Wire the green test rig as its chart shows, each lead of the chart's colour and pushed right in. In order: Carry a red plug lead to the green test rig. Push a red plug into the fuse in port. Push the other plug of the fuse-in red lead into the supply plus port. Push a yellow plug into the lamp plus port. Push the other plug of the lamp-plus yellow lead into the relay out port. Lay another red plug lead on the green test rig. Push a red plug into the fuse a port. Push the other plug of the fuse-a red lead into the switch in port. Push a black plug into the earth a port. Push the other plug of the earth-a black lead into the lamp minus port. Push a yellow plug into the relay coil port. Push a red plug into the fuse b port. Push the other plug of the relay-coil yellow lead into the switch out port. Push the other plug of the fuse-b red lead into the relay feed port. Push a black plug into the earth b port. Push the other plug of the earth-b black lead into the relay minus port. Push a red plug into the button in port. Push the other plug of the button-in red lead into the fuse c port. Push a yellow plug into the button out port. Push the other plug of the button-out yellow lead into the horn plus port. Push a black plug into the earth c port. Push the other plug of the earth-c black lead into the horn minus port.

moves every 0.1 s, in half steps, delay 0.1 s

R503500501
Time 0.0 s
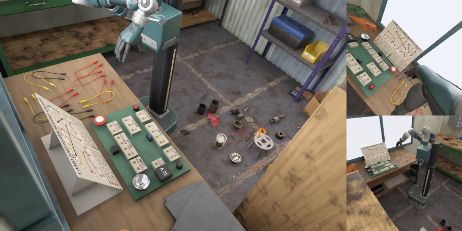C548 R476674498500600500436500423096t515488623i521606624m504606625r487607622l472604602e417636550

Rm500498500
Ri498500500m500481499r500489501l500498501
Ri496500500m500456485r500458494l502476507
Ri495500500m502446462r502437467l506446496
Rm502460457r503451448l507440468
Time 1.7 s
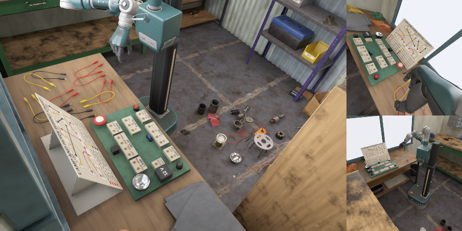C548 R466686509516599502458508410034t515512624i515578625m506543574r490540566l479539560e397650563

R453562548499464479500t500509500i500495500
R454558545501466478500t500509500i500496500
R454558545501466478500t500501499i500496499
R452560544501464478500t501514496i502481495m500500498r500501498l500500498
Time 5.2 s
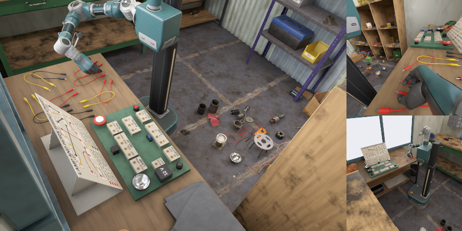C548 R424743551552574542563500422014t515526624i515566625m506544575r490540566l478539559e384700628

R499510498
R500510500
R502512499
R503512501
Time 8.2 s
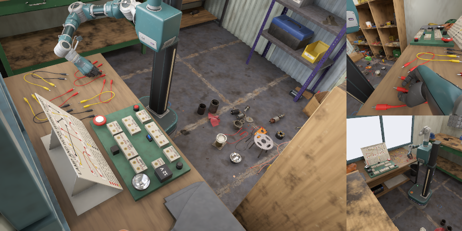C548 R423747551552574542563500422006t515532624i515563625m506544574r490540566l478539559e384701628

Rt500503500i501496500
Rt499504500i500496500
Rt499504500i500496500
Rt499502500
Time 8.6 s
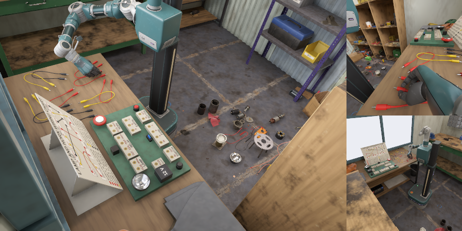C548 R423747551552574542563500422001t516535625i516559626m506544574r490540566l478539559e384701628

Rt500506498i501494498m500500499
Rt501513495i502488495m500500497r500500497l501500498
Rt501516494i503485494
Rt500509497i501492497m500500497r500500497l501501497
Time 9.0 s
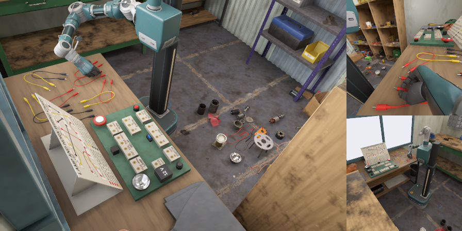C548 R423747551552574542563500422000t516536624i516557625m506544573r490540564l479539558e384701628

Rt500507498i501493498m500500497r500500497
Rm500500497l500500498
Rm500500497r500500497l500500498
Rm500500497l500500498
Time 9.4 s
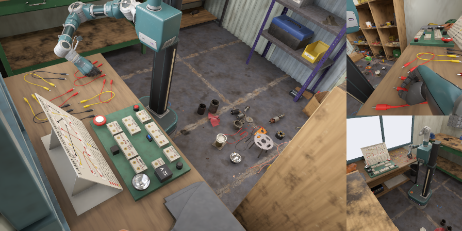C548 R423747551552574542563500422000t516536624i516557625m506544569r490540561l479540555e384701628

Ri501493497m500500497r500500497l500501498
hold
Rm500500497r499501498l500501498
hold
hold
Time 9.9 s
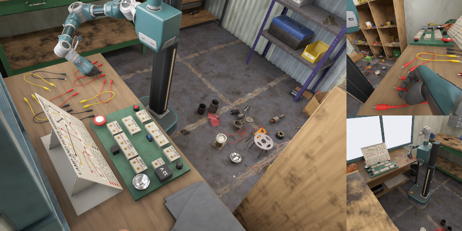C548 R423747551552574542563500422000t516536624i516557625m506544565r490541557l478541552e384701628

R502494499m500501498r500501499l500501499
R502490499
R502484499
R504480501t500504499i500497500r500502500
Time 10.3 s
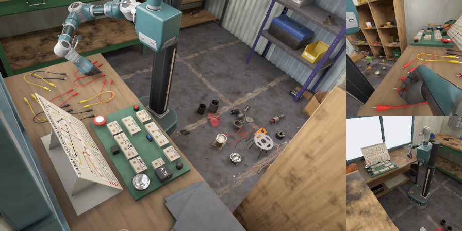C548 R423746551552574542563500422000t516540623i517553623m506545563r490542556l478542551e384701628

R504472501i500498500m500499502r500501501l501499501
R503464501t500503499i500497499
R503504501t499499501i499502501m500499512r500498510l501497508
Rt500501502i500500502r500498509
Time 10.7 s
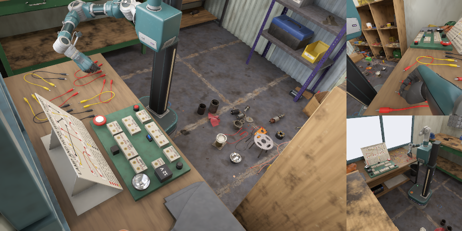C548 R423740551552574542563500422000t516541623i517552624m506544565r490542558l479541552e384699629

Rt500501501
Rt500502500i500497500
Rt500507498i501493498m500500499r500500499
Rt501510497i502490497m500500497r500500498l500500499
R503498501501500504500t501505498i501495498m500500498
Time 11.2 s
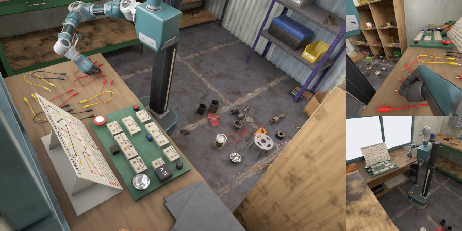C548 R423744551552574542563500422000t515541625i516552626m506544574r490541565l479539559e384700628

R504500501502498506500t500496499i499504499m500500501r500500501
R506500500503498509500t500490500i498511500l500500501
R508502499506496513500t500490500i498513500
R506502500508496516500i499508500
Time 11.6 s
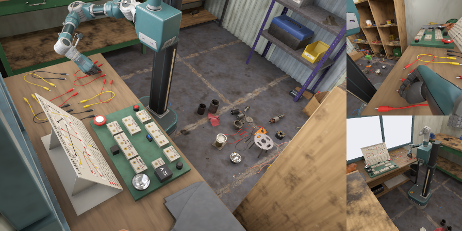C548 R424744551548576544564504423001t515535624i516558625m506544574r490540566l479539559e384700627

R506504500508496516500
R504504501506496513500
R504506501505498509500i500501500
R504508501502498506500
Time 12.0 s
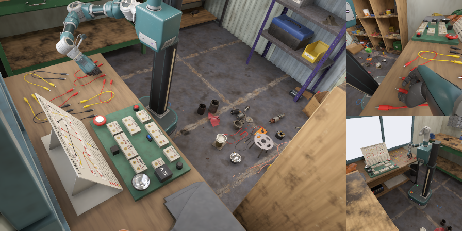C548 R424745551540578549565514425008t515530624i515563625m507544574r490541566l479539559e383699625

R503508501
R503506501
hold
hold
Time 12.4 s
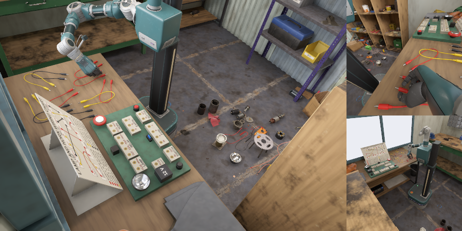C548 R424746551538578550565516426009t515530624i515563625m507544574r490541566l479539559e383700625

hold
hold
R502500499
hold
R500502500
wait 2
R503502501
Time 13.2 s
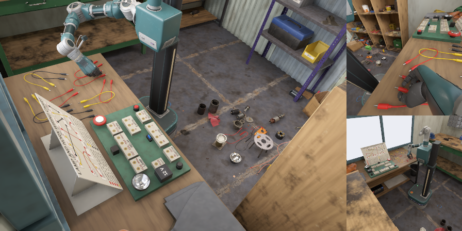C548 R424747551538578550565516426008t515530624i516563625m507544574r490541566l479539559e383700624

hold
R503504501
hold
R503504501
R503506501
Ri499502501
R503498501i498502501
Ri498503501
R501500502
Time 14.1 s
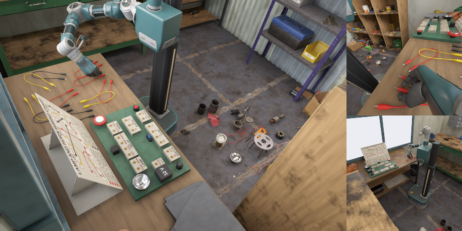C548 R424747551538578550565516426008t515530624i515563626m507544574r490541566l479539559e383700624

Ri499503500
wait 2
R503500501495500504500
R502500499490500508500
R502498499482498510500
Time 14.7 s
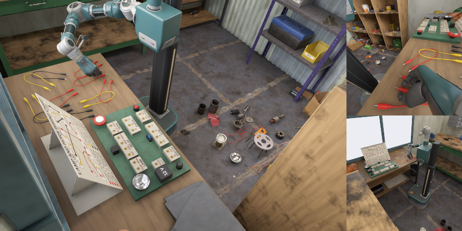C548 R424747551537580548565515426009t515530624i515564625m507544574r490541566l479539559e383700625

R504496499475498515500
R505496502472498518500
R506496504473498520500
R506496504475498519500i500499500
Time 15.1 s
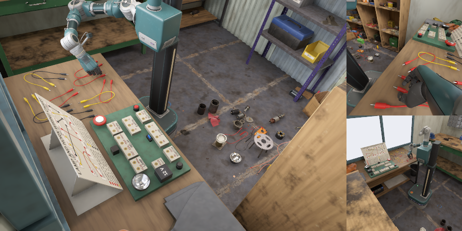C548 R424747551527590534565509424009t515530624i515565626m507544574r490541566l479539559e384698630

R506496504475498519500
R506498504475498519500
R506500506473498520500
R506502506473498520500
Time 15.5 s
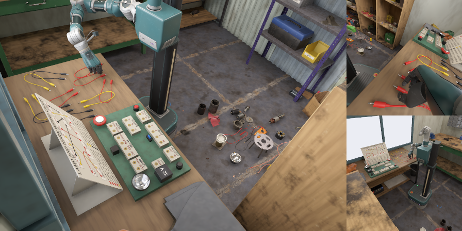C548 R424747551512598515565504424009t515530624i515564626m507544574r490541566l479539559e386693640

R506504506475500519500
R506502504480500515500
R505502502487500511500
R503502501
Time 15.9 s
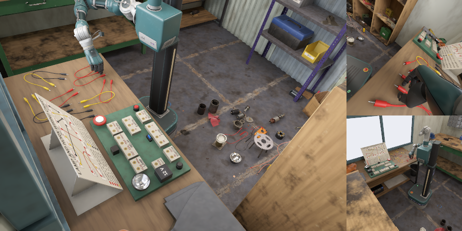C548 R424747552501600501565500424009t515530624i515564625m507544574r490541566l479539559e388690646

hold
R502502499500500500500
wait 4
R503504501
hold
hold
R501506502
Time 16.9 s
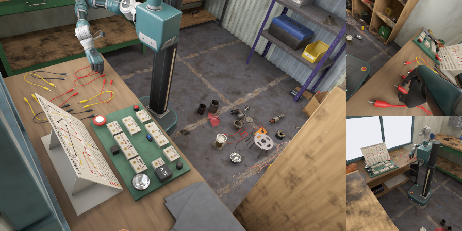C548 R424747551500600500565500424009t515530624i515564625m507544574r490541566l479539559e388690647

hold
R500508500
hold
R502500499500500500500
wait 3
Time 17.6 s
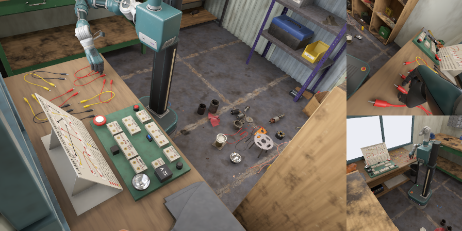C548 R424747551500600499565499424009t515530624i515564626m507544574r490541566l479539559e388689647

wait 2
R503500501t500502500i500497500
Rt500504500i501495500
Rt500505500i501494500
R502502499t500504500i501494500
Rt500504500i501494500
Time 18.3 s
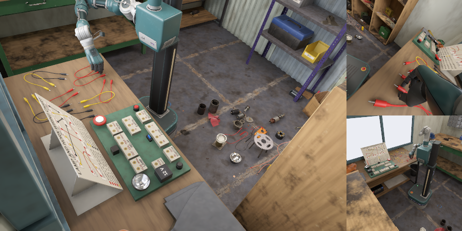C548 R424747551501600499565499424003t515534624i516560626m507544574r490541566l479539559e388689647

Rt499500500
Rt500506498i501492497m500500499r500500499
R501502502503500501500t501514495i502485494m500500497r500500497l500500498
Rt502521492i503481491l501500497
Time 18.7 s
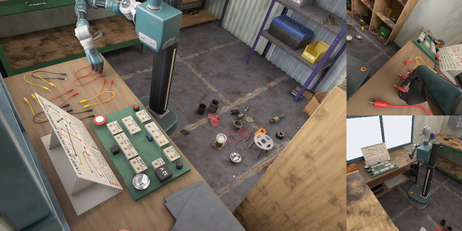C548 R424747551501600499565499424001t515534625i516557626m506544574r490541566l479539559e388689647

Rm500500497r500500497
Ri504481492m500500497r500500497l501501497
Rm500500497r500500497
R502500499503500497500t503519493m500500497r500500497l500500498
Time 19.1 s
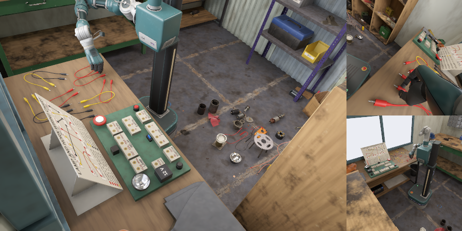C548 R424747552500600500565500424000t515536624i519556626m507544570r490541562l479539556e388690647

R503500497508500491500t506516494i493482492m500500497r500500497l500500498
R501500496512500485500t506510496i493490495m500500497l500500498
R499502496517500482500
R496502495520500478500t510510497i497488494m500500497r500501498l500501498
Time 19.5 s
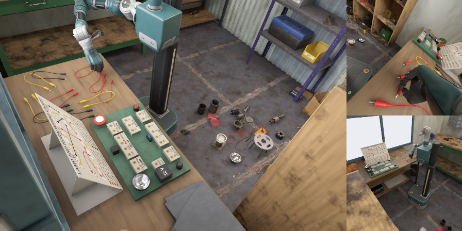C548 R424747552508600506565500424000t506546620i521548623m507544566r490540558l479540553e387692643

R496502495521500476500
R496504495523500473500
R496504495523500473500i499487493m500501499r499501499l500501499
R499504496523500473500
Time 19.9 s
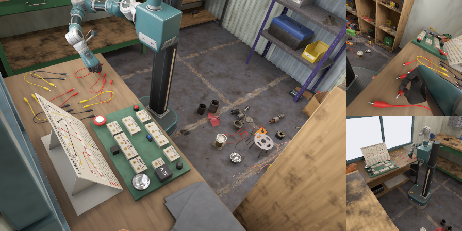C548 R424747551523596519565500424000t505546620i521548623m507544563r490541557l479541551e386695639

R499504496523500473500
R501506496523498475500
R501506497523498475500
R501506497521500476500
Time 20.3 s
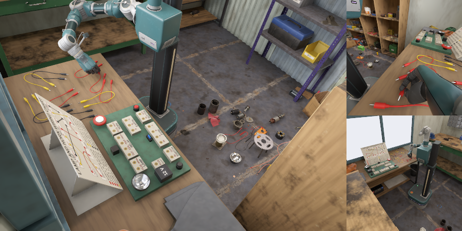C548 R423746551541584535566500424000t502547619i519545622m507545563r490542556l478541551e385701630

R501508497518500479500
R502504499511500488500i500499501r500501500
Ri500500501
Rt506490506i497515508m500498512r500498510l501498509
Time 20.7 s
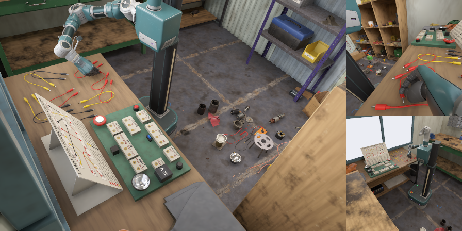C548 R424747550551575543565500424000t509552618i520536618m507545563r490542556l478541551e385703627

Rt506491506
Rt506485505i497520507
R503502503t508478504i495530505m500500502l500500502
R505498502t507479504i494535504m500501501
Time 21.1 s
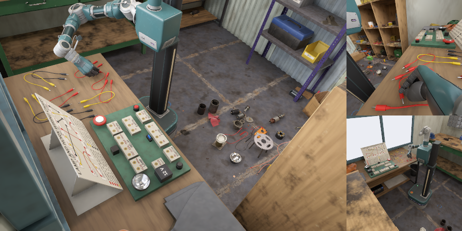C548 R423746550551574543565500424000t508548621i519540621m507543574r490540566l479539559e385703627

R503484503t507483503i496529503
R503472501i500505500
R502468499i501495500
R502468499i500493500
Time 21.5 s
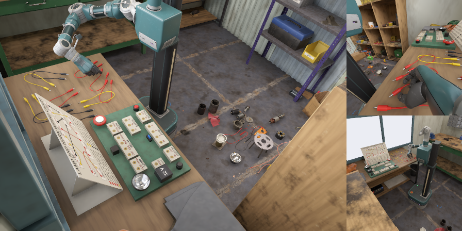C548 R423744551551574543565500424014t515529624i515572625m507544575r490540566l479539560e385702627

R500470500i500496500e496484499
R500476500t500501500
R502486499
hold
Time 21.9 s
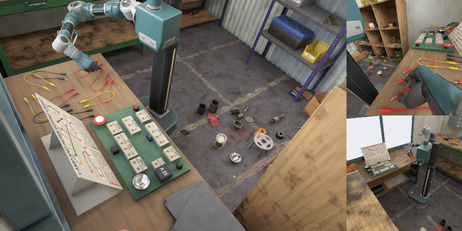C548 R423738551551575543565500424011t515528624i515565625m507544575r490540566l479539560e384699627

hold
R503500501
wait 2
R503500508499498503500
R503500516494496506500
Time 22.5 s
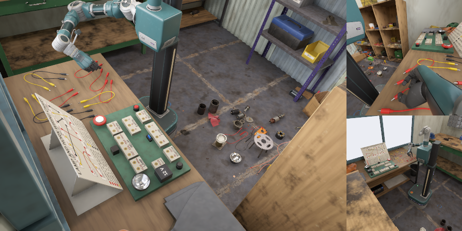C548 R423737551551574543565500424010t515529624i515565625m507544575r490540566l479539560e384699627

R505498526489494510500
R507498533484492514500
R505500540481488517500
R504502543479488520500
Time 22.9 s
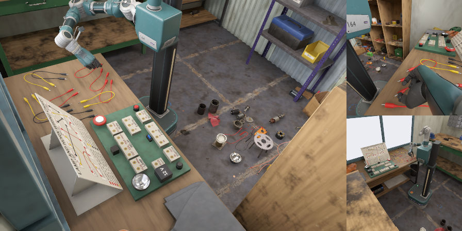C548 R423738556542582539569498428010t515529624i515565625m507544575r490540566l479539560e384697633

R505502539479488520500
R506502536479488520500
R505504532479488520500
R505506528479488518500
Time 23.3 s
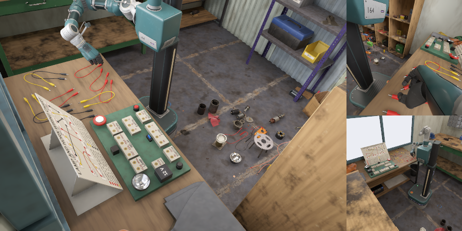C548 R423739564527592529575498434010t515529624i515565625m507544575r490540566l479539560e387691643

R505508521479486518500
R506510517479488520500
R506512513481490519500
R505514509481492517500
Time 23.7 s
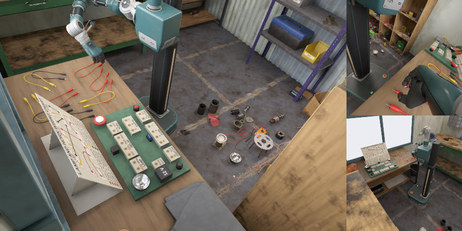C548 R423741568512598516581500441010t515529624i515565625m507544575r490540566l479539560e390685651

R504520505480494515500
R503524503483498512500
R503520503486500509500
R505512502491500505500
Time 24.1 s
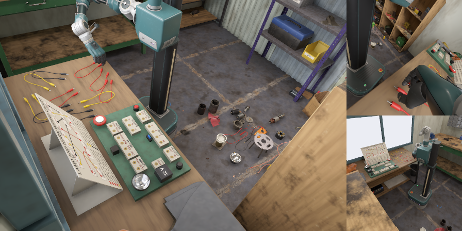C548 R423746568501600503583500444010t515529624i515565625m507544575r490540566l479539560e393681656

R504506501495500504500
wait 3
R503500501
hold
hold
